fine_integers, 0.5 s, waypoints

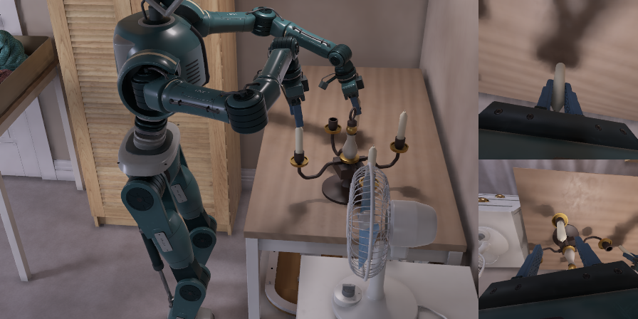R 422 -107 1111, 17 3 -99, -21 98 0, 64. L 637 262 937, 34 -2 -94, 5 100 0, 21. Base. Camera 398 -1610 1940, -8 84 -54, 100 7 -3
42185,-10705,111051,-3151,29556,241,6352,63652,26172,93670,726,27959,-110,2092,0,0,0

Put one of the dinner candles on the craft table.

42173,-10713,111048,-3163,29560,256,6352,63742,26208,89931,725,27933,-105,1750,11,6,-1
